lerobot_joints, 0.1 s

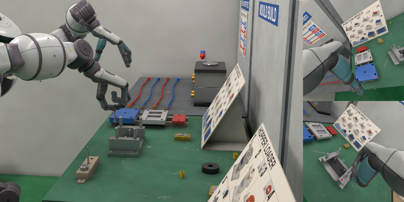R joints 19 111 32 128 83 -56 49, 658 -309 963, 7 1 -100, 99 15 7, 0, tips 24 46 133, 27 68 135, 9 56 79. L joints 150 40 -77 120 81 -98 78, 658 51 1074, 0 0 -100, -100 0 0, 119, tips 21 14 152, 30 -130 154, 6 -130 154. Torso joints 221. Camera 598 -1798 1381, 12 96 -25, 99 -13 -1
{"right_j1.pos": 18.8, "right_j2.pos": 111.3, "right_j3.pos": 32.3, "right_j4.pos": 128.4, "right_j5.pos": 82.5, "right_j6.pos": -55.5, "right_j7.pos": 48.7, "right_grip.pos": 0, "right_thumb_x.pos": 24.0, "right_thumb_y.pos": 46.2, "right_thumb_z.pos": 132.7, "right_index_x.pos": 27.4, "right_index_y.pos": 67.9, "right_index_z.pos": 135.1, "right_middle_x.pos": 8.6, "right_middle_y.pos": 56.0, "right_middle_z.pos": 78.7, "left_j1.pos": 150.0, "left_j2.pos": 39.9, "left_j3.pos": -77.0, "left_j4.pos": 119.6, "left_j5.pos": 80.5, "left_j6.pos": -98.3, "left_j7.pos": 77.6, "left_grip.pos": 100, "left_thumb_x.pos": 21.5, "left_thumb_y.pos": 13.6, "left_thumb_z.pos": 151.9, "left_index_x.pos": 29.9, "left_index_y.pos": -129.6, "left_index_z.pos": 153.6, "left_middle_x.pos": 5.8, "left_middle_y.pos": -130.2, "left_middle_z.pos": 154.5, "t1.pos": 221.2}

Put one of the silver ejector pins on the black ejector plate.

{"right_j1.pos": 13.4, "right_j2.pos": 121.4, "right_j3.pos": 34.6, "right_j4.pos": 127.6, "right_j5.pos": 76.7, "right_j6.pos": -53.8, "right_j7.pos": 66.6, "right_grip.pos": 0, "right_thumb_x.pos": 24.5, "right_thumb_y.pos": 49.6, "right_thumb_z.pos": 131.4, "right_index_x.pos": 28.4, "right_index_y.pos": 65.5, "right_index_z.pos": 133.3, "right_middle_x.pos": 8.6, "right_middle_y.pos": 56.1, "right_middle_z.pos": 78.8, "left_j1.pos": 150.0, "left_j2.pos": 39.9, "left_j3.pos": -77.0, "left_j4.pos": 119.6, "left_j5.pos": 80.5, "left_j6.pos": -98.2, "left_j7.pos": 77.6, "left_grip.pos": 100, "left_thumb_x.pos": 21.5, "left_thumb_y.pos": 13.6, "left_thumb_z.pos": 151.9, "left_index_x.pos": 29.9, "left_index_y.pos": -129.6, "left_index_z.pos": 153.6, "left_middle_x.pos": 5.8, "left_middle_y.pos": -130.2, "left_middle_z.pos": 154.5, "t1.pos": 221.2}
